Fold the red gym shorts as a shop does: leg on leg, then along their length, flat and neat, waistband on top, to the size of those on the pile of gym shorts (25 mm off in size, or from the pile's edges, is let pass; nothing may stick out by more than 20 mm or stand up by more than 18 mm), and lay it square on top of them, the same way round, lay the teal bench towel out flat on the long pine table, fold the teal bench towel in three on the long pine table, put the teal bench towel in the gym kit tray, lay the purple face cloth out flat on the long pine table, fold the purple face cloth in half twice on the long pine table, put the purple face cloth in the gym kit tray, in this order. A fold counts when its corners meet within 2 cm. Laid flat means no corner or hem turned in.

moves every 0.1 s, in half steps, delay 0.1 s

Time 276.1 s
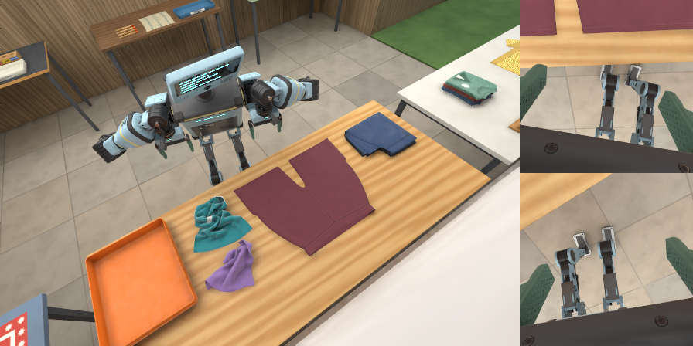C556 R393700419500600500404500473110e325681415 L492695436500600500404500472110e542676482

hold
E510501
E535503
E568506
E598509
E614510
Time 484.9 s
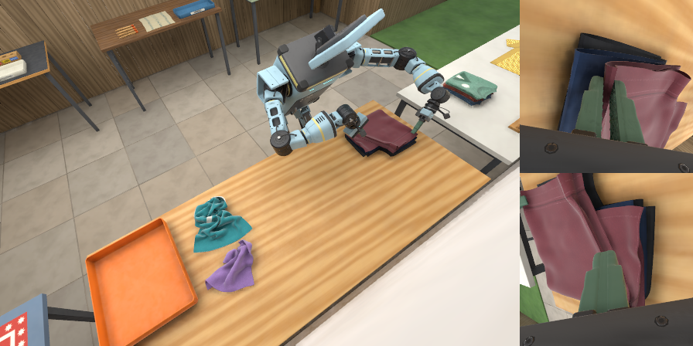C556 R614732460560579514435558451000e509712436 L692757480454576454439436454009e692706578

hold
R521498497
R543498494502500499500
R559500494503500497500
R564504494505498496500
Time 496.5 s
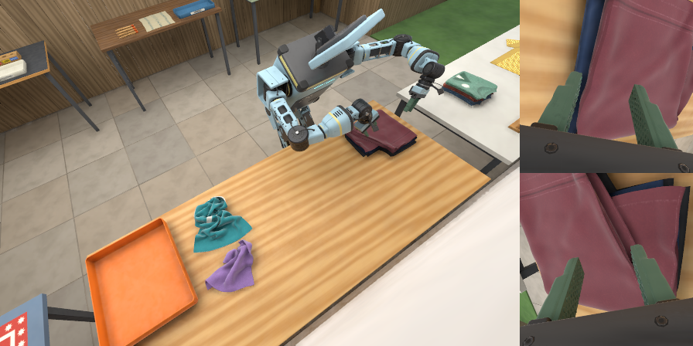C556 R626738473545588513425545451047e532707441 L682738507470590468425457450048e691697601

R472504562487502530500e526482509 L433504545514506477500e496488514
R468508570485502529506e555460526 L429506546516504476506
R474516583485500529500e566462536 L420516548516502476500
R483526587485500526505e569472543 L414526548517500477505
R488536574486500523500e568488547 L427532538516500478500
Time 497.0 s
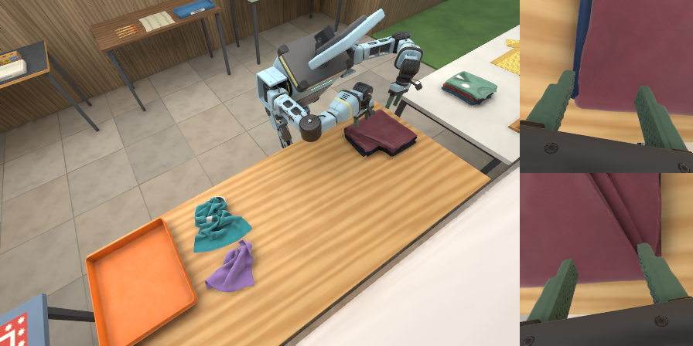C556 R619740493520598501416517448064e548698449 L662741519491598482416483449065e690695602

R492540555487500522500 L444536525514500480500
R498544528490500516500 L471542512511500485500
R502542509495500510500 L490542501506500492500
R503528500 L499526498
R500508500500500500505 L500508500500502500504
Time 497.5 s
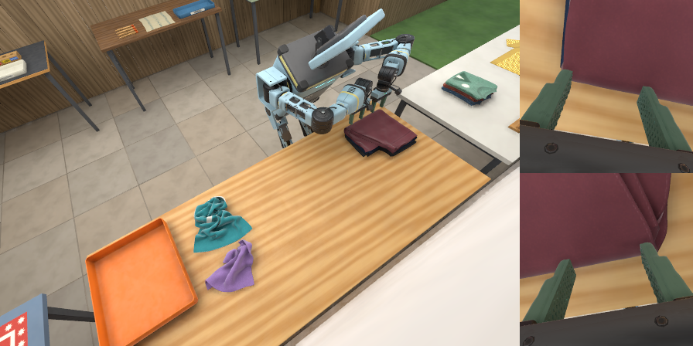C556 R618751502505600492415500448064e557700456 L652751524505600492415500448065e692696593

R500500500 L500500500
R500498500500500500497 L500500500500500500497
hold
L500500500
hold
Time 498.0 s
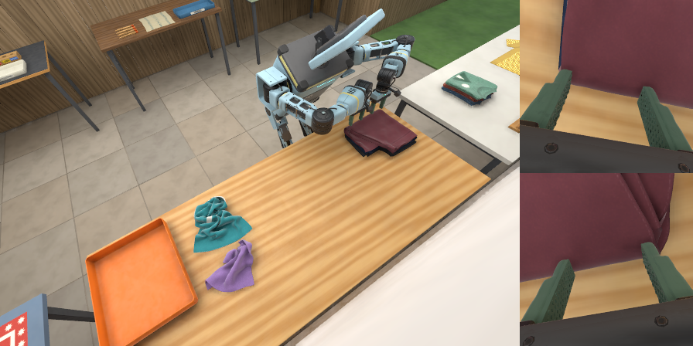C556 R618751502505600492415500448066e557700456 L653751524505600491415500448066e692696593

hold
R502506499 L500504497
R500510497 L502508496
R500512497 L502512496
R499514498 L500514497
R500514497 L502514499
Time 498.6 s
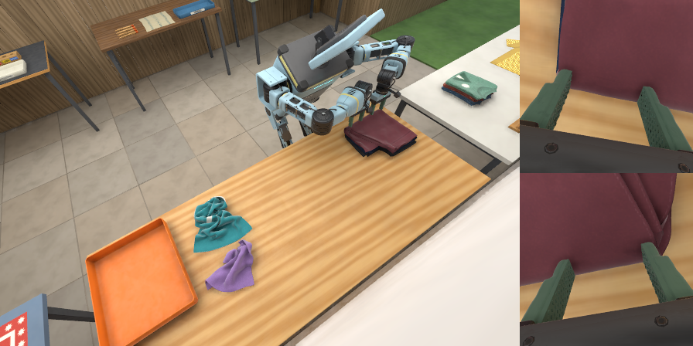C556 R618754502505600492415500448066e557702456 L653754523505599491415500448066e692697592

R500514497 L502514499
R500514497 L500512497
R499512498 L500510497
R499506498500500500497 L502506499
R500502500500500500509
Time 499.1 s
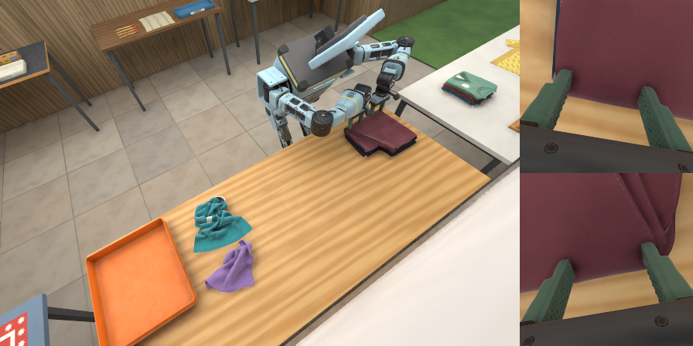C556 R618757501505600492415500448063e557704455 L653756523505600491415500448066e692698592

hold
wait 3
R500502500 L500502500
R500504500 L500504500
R500506500 L500506500
L500506500
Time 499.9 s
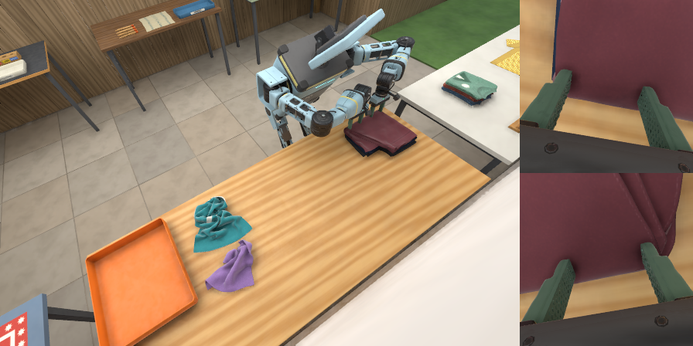C556 R618757501505600492415500448065e557704455 L653757523505600491415500448066e692698592

R500502500 L500506500
R500502500
hold
hold
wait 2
R500478500 L502476499e500484500
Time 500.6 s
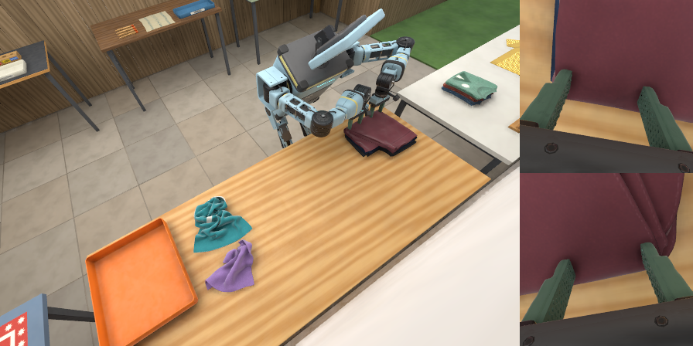C556 R617758501505600492415500448065e557704455 L653758523505600491415500448066e692698592

R499454498 L502454499e499476498
R496446495 L500450497
R491452492 L502460499
R477456480 L504464499
R464454468 L508466501
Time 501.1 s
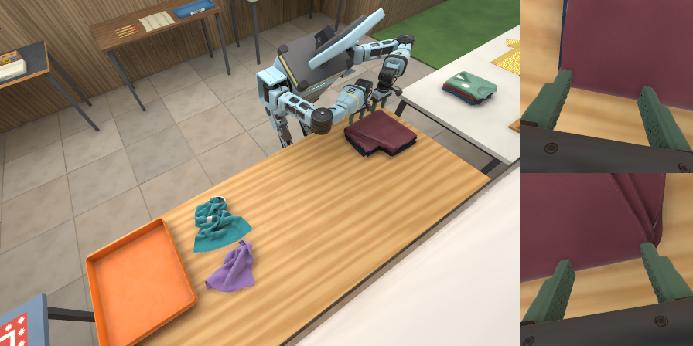C556 R616746500505600492415500448065e554698453 L653747522505600491415500448066e692694592

R446456457e445472461 L511468501
R431460449 L516470500
R420464442 L517474498
R415468439e405474455 L516476500
R418476439e401466462 L514478498
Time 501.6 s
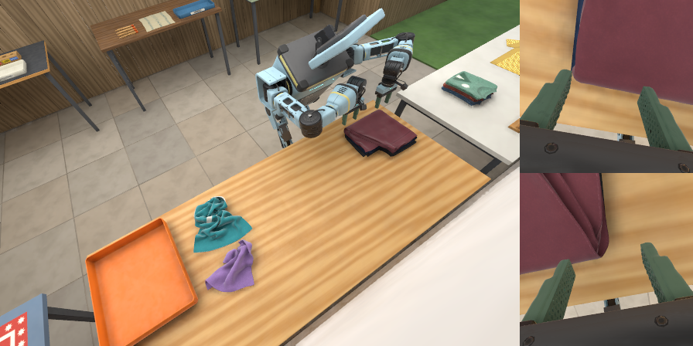C556 R599736487506599492415501448065e534692442 L657739522505600491415500448066e691692595

R423486442e403476468 L513480497500500500503
R426490445 L513482497
R427492447501500502503 L512484495500500500495
R427492447 L510484494
R429494445498500501494 L512486495
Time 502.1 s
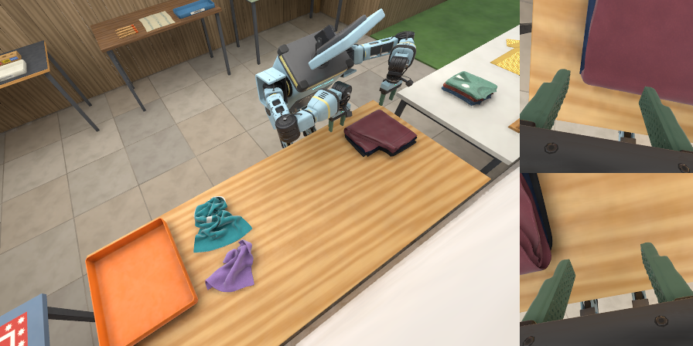C556 R578732472506600492415501448068e508690435 L660734521505599491415499448064e691691595

R431492446 L512486495
R431494449 L512488495
R433494447 L512490495
R434496446 L512492495502500499497
R436496447e415504518 L512492495
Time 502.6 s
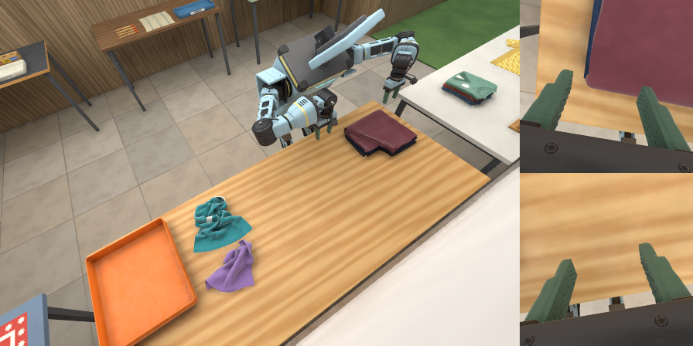C556 R559730457506599492415500448062e483693437 L664731520505600491415500448064e691690594

R437496449500500500503e419504523 L510492496
R441496453e426504525 L509496495
R442498458500500500495 L509498495
R446498459 L506500495
R454500463 L505500496
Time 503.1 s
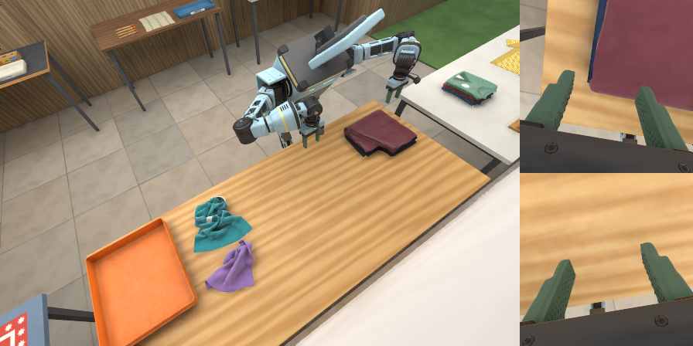C556 R543729445506599492415501447060e464695444 L666729519505600492415500448061e691690594

R472500477 L503500497
hold
hold
hold
hold
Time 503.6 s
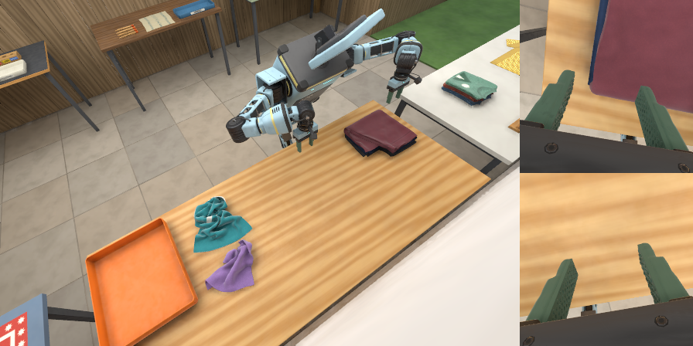C556 R538729441506599492415501447060e460695446 L667729518505600492415500448061e691690593

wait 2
B500499500
B500497500
B500494500
B500492500
B500491500
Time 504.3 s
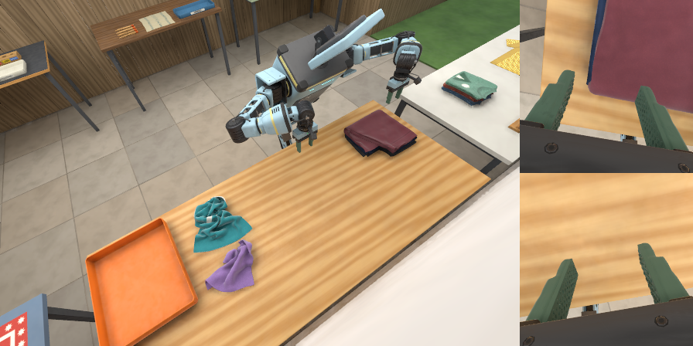C556 R537729440506599492415500448060e459695444 L665729517505600492415500448061e689690592

B500490500
B500488500
B500486500
B500484500
B500483500
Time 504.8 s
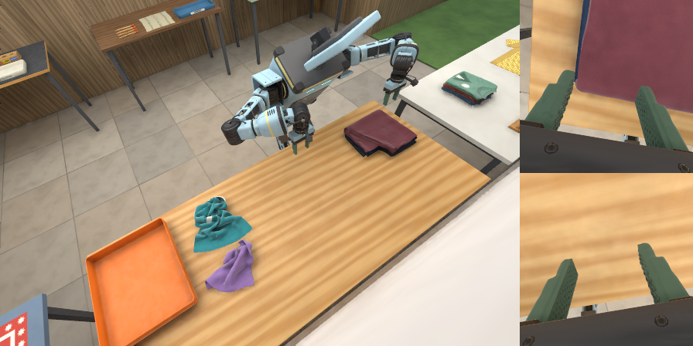C556 R531729437506599492415501448060e453695441 L660729514505600492415500448061e684690589

B500481500
B500480500
B500478500
B500477500
B501475500
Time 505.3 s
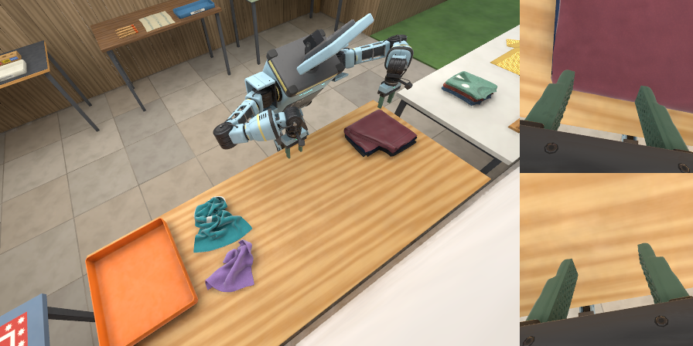C556 R522729431506599492415500448060e443695435 L650729508505600492415500448061e674690583

B501474500
B500472500
B500471500
B500469500
B500468500
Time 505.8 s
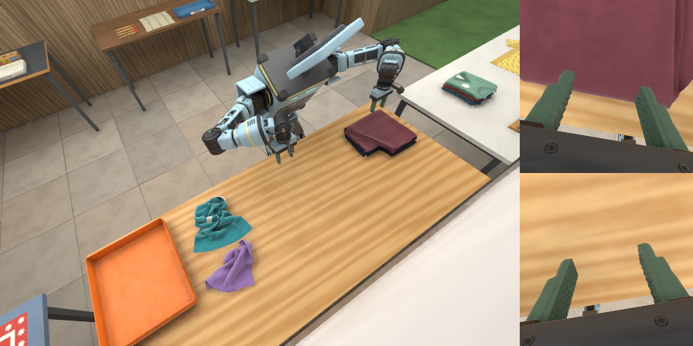C556 R509729423506599492415501448060e430695427 L638729501505600492415500448061e661690575

B500468500
B501467500
B501465500
B500464500
B500463500
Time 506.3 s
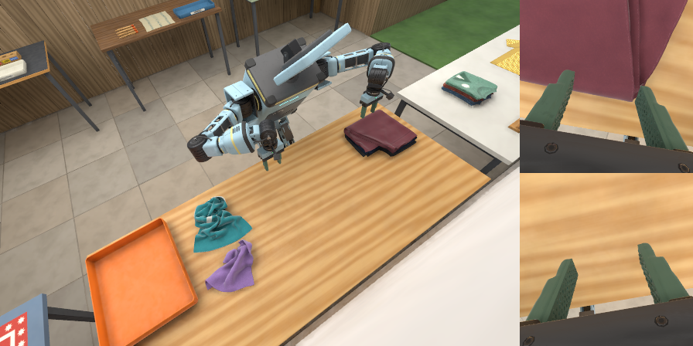C556 R494729413506599492415500448060e415695417 L623729491505600492415500448061e646690565

B500463500
B500462500
B500461500
B501461500
B501460500
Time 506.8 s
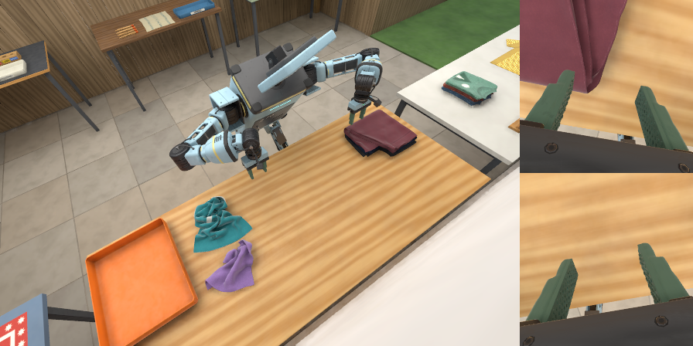C556 R476729403506599492415501448060e397695406 L605729480505600492415500448061e628690554

B500460500
B500459500
B500459500
B501459500
B501459500
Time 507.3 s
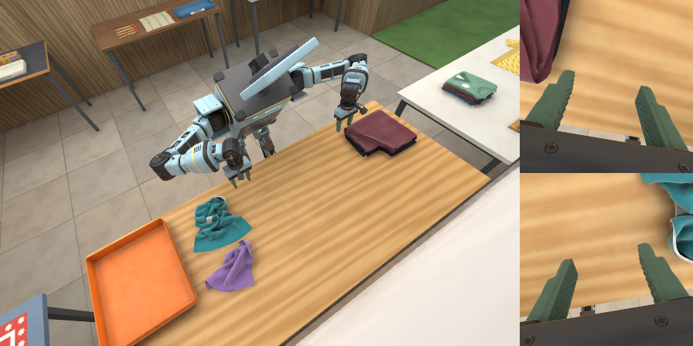C556 R458729391506599492415501448060e378695395 L586729468505600492415500448061e609690542

B500459500
B500459500
B500459500
B501459500
B501459500
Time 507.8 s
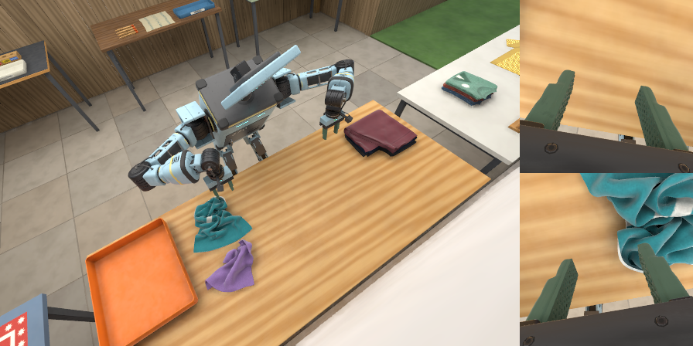C556 R439729379506599492415501448060e359695383 L567729457505600492415500448061e590690530

B500459500
B500460500
B500460500
B500461500
B501462500
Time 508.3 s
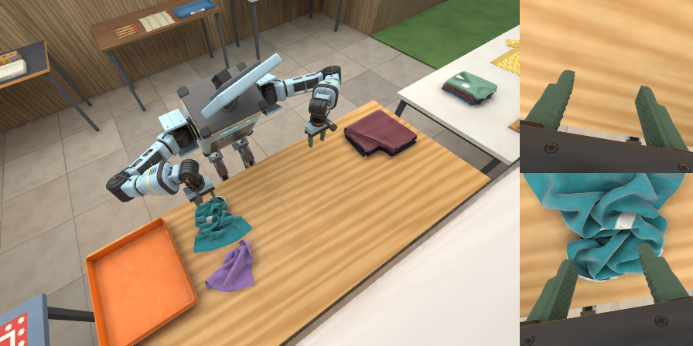C556 R420729368506599492415501448060e341695371 L549729445505600492415500448061e572690519

B501463500
B500463500
B500463500
B500465500
B500466500
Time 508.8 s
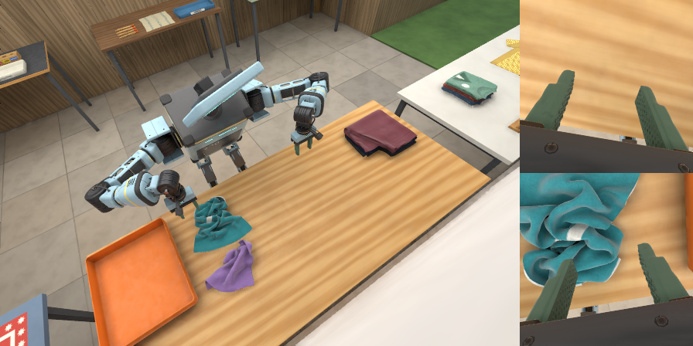C556 R403729357506599492415501448060e324695361 L532729435505600492415500448061e555690509

B500467500
B501468500
B501469500
B500470500
B500472500
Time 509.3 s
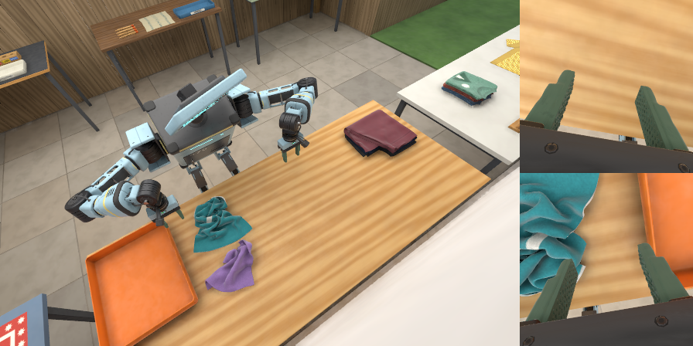C556 R388729348506599492415501448060e310695352 L517729425505600492415500448061e541690499

B500473500
B500474500
B500476500
B501477500
B501479500
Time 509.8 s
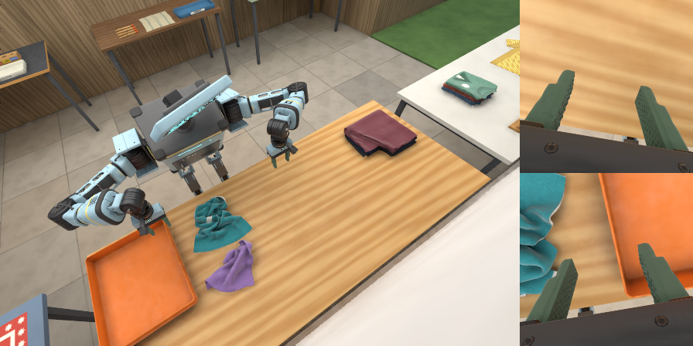C556 R376729340506599492415501448060e298695345 L505729418505600492415500448061e529690492

B500480500
B500482500
B500484500
B500485500
B500487500
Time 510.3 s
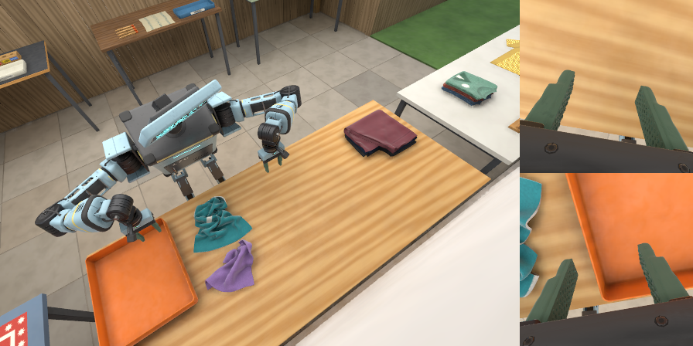C556 R368729335506599492415501448060e290695340 L497729413505600492415500448061e521690487

B500489500
B500490500
B500492500
B500494500
B500496500
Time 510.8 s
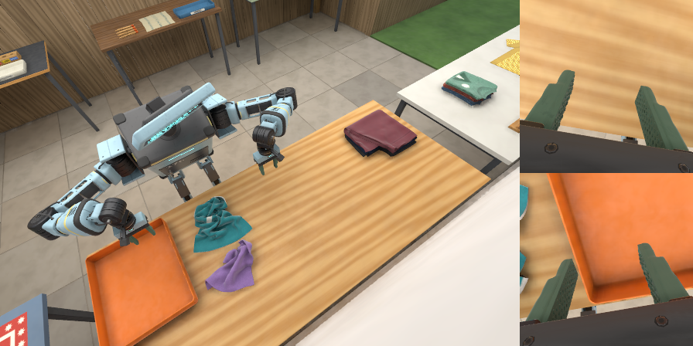C556 R363729332506599492415501448060e286695337 L492729410505600492415500448061e517690485

B500497500
hold
hold
hold
hold
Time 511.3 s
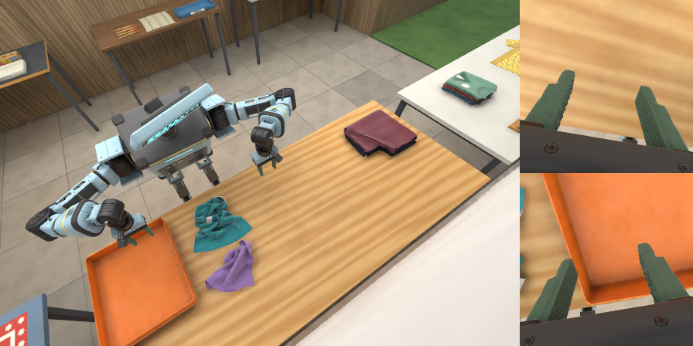C556 R363729332506599492415501448060e285695337 L491729409505600492415500448061e516690484

E488500
E465500
E441500
E432500
E446500
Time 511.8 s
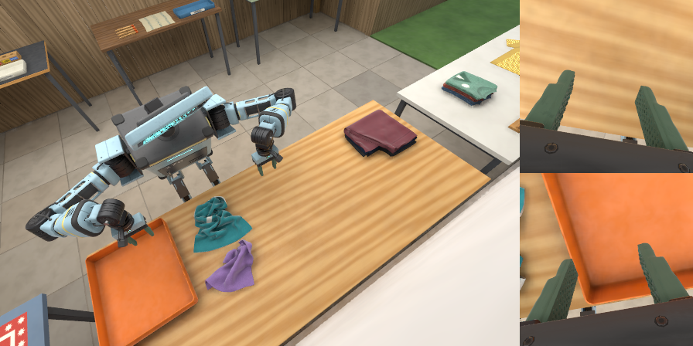C556 R363729332506599492415501448060e285695337 L491729409505600492415500448061e516690484

hold
hold
hold
hold
hold
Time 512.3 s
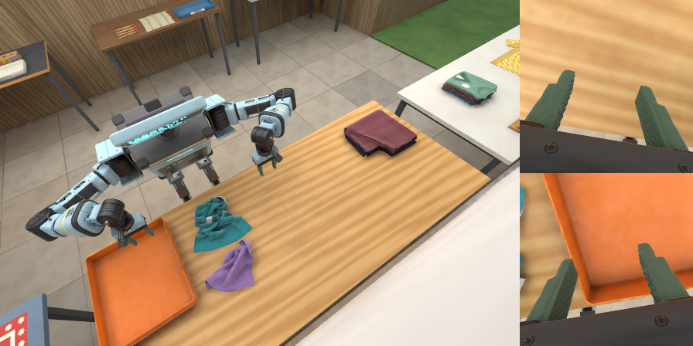C556 R363729332506599492415501448060e285695337 L491729409505600492415500448061e516690484

hold
R510500499500494500503 L494502487500508500503
R520500498502486501500 L488502474502518501500
R525502497502482501497 L484502464502524501495
R527504498502480501494 L484500464502524501494
R529504499502480501500 L483502463502526501500
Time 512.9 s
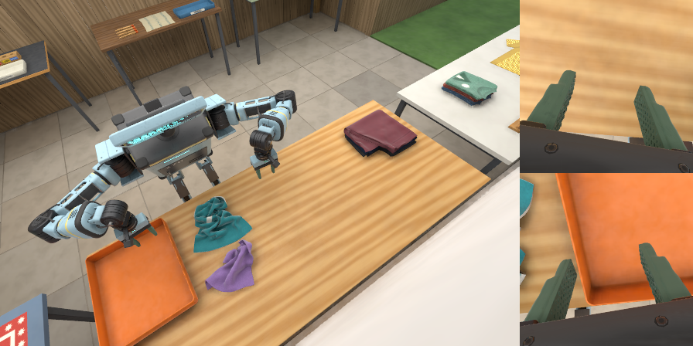C556 R368730331506600494422501437057e290695334 L488730403503600492408500462058e516689477

R532504498502478501500 L481506462502528501500
R534506498502476501500 L480508460502532501500
R533508499502476501497 L480506457502532501500
R533508499503476502500 L478506456503532502503
R535506500503474502500 L478508456504534500496e492492448
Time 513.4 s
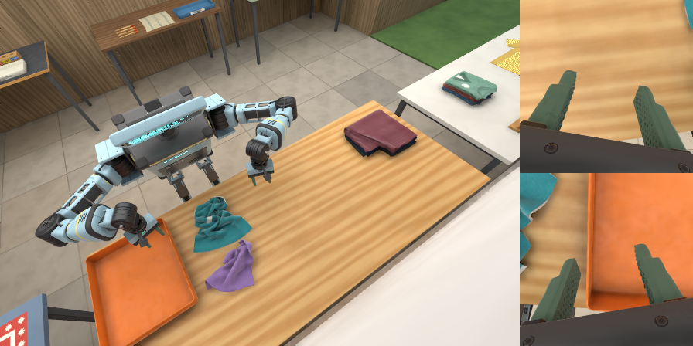C556 R376731331505600497437501422054e299696330 L483731392500600494401499490061e516688464

R538508500502474501500 L479512454503536499500
R538512500502472501500 L479514454502536501496
R535514500502472501500 L476518455503536502500
R535516500502472501496e530500493 L473518453502536501500
R534518502503472502500 L472520454502536501500
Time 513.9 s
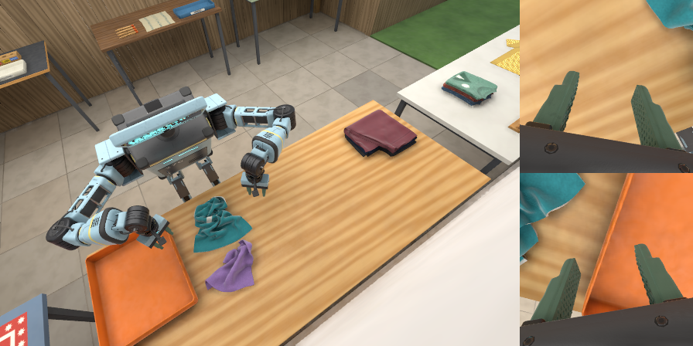C556 R386735331504600501460502409052e309698327 L476735379498600498403498524053e512688449

R532520501503472502497 L475520457502536501500
R533520499502472501500 L479524459503536502500
R533518499502474501500 L480522460502536501497
R534520502502474501500 L481526462502534501500
R533522504502474501500 L480526464502534501497
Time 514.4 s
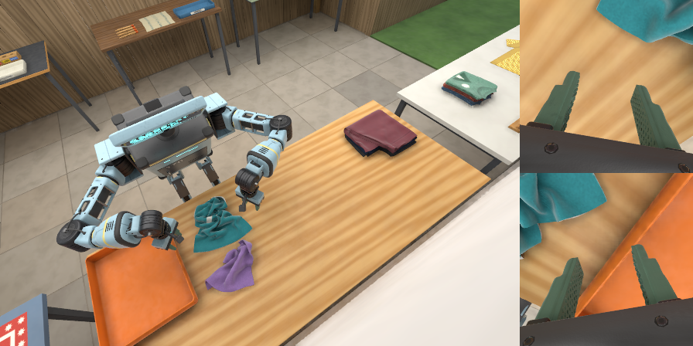C556 R395740331502600504484504401049e319700326 L470742368496600501416496554050e507692436

R531522503502474501500 L480528467502534501500
R528524501502476501503 L482528468502530501500e480510464
R525528501502482501500 L486530470502522501500e481508470
R524534503502488501495 L487534471502514501500
R524546503 L489544472500508500500
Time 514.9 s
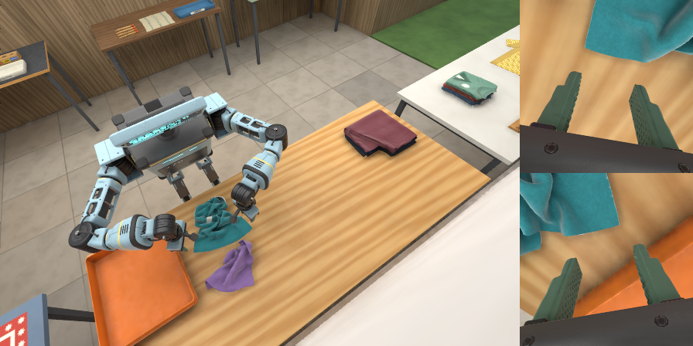C556 R403747332500600506503506400047e327703326 L466749359496600505432494573049e502695427

R522562502 L491554476
R522564499 L492552479
R520558498 L491546480
R512536500 L494528487
hold
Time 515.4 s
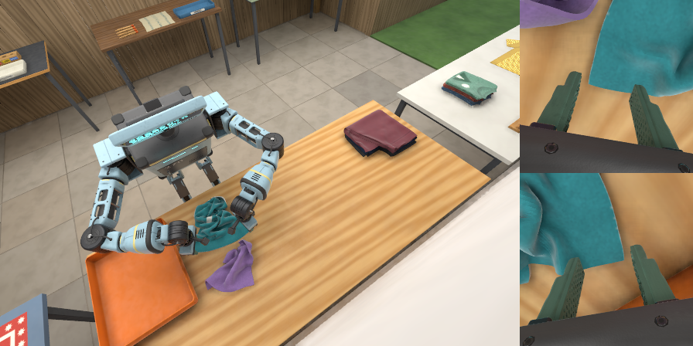C556 R408762332499600506504506400047e331711326 L463762354496600505433494574049e498702422

hold
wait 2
L500500500
R499500497
hold
hold
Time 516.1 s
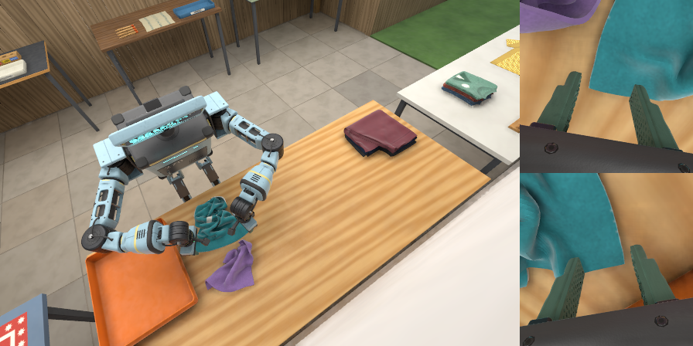C556 R408762332500600506504506400047e331711326 L463762354496600504433494574049e498702422

hold
R500506500 L500506500
R500512500e498498499 L500512500
R500518500 L500518500
R501518498 L502518501e500502500
R501518498 L500518500
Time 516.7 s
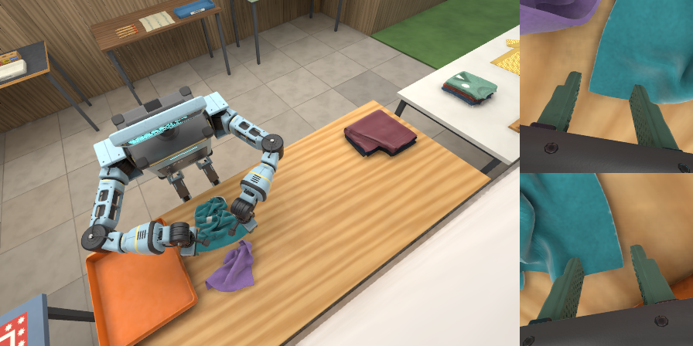C556 R408764332499600506504506400047e331711326 L464765354496600505433494574049e498703422

R500518500 L498520499
R497518501 L498518499
R498516499 L500514500
R500510500
hold
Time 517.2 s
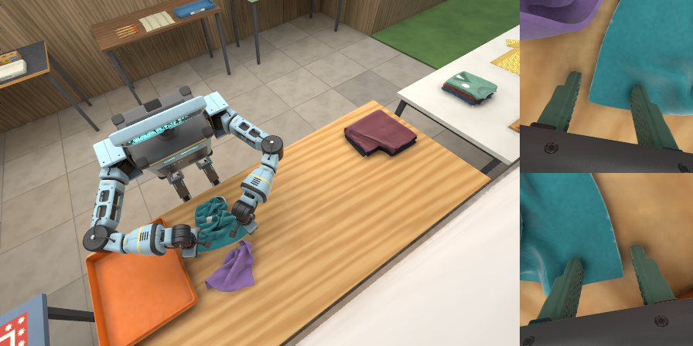C556 R408769331499600506504506400047e331713327 L463769354496600505433494574049e498705421

L500500500
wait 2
R500502500 L499504502
R500504500 L499506502
hold
L500504500
hold
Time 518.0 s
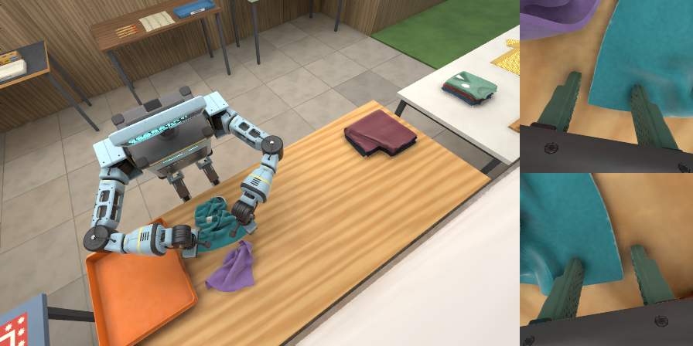C556 R408769332500600506504506400047e331713327 L463769354496600504433494574049e498705421

hold
R500504500500500500494 L499504502500500500494
R501504503500500500488 L499504502500500500487
L499504502
R500504504500500500482 L499504502500500500492
R500504504 L498504503
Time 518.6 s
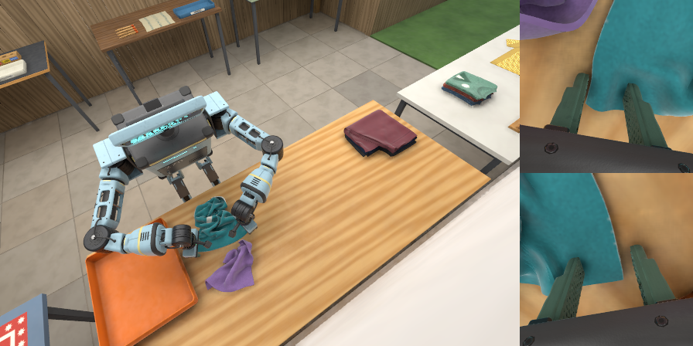C556 R408769332500600506504506400047e331714327 L463769355496600505433494574028e498705422

R500504504500500500476 L499504502498500499495
R498504503 L498504503
R498504503499500502492 L499506502500500500493
L498506503
R501506503500500500495 L499506502501500498494
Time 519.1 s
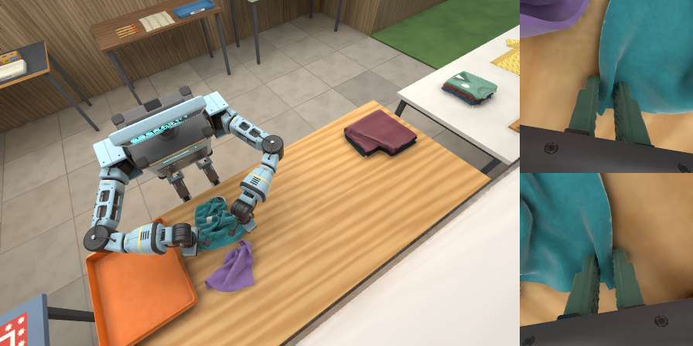C556 R408769333499600506504506400015e331714327 L462769356496600504433494574016e498705422

L498506503
R501504503500500500497 L501506503500498500496
R500504504 L501506503
L499506502500500500500
R498506503 L498506503
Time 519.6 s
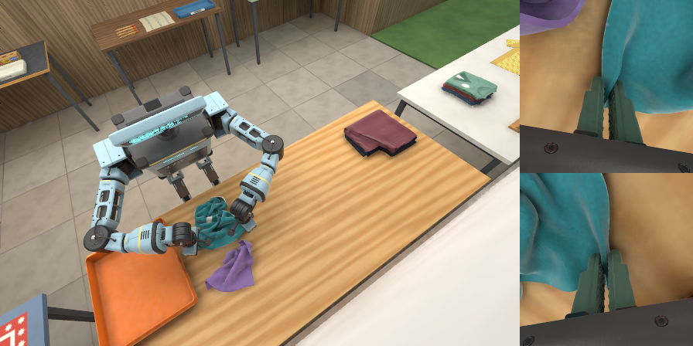C556 R408769334500600506504506400006e331714327 L462769356496600504433494574007e499705422

hold
L498508503
hold
R499506502
hold
R499502502 L499504502
R501484503 L498486503
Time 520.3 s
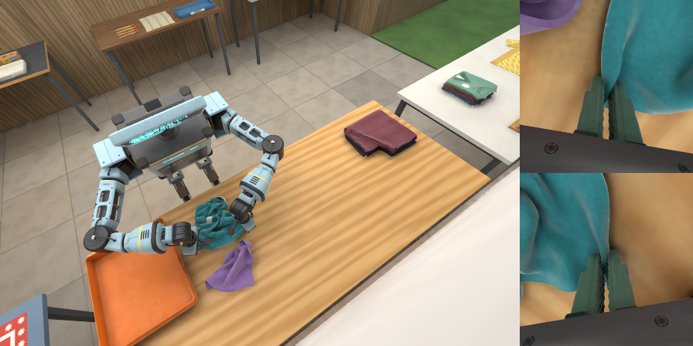C556 R408769334500600506504506400006e331714327 L461769356496600504433494574007e499705422

R502464501 L495466504
R501450498498496499500 L495450504498502499490
R499446497496492500500 L497448505e504468505
R498448499496486500500 L501450506497504498500
R502454501494480499500 L502452508496508495500
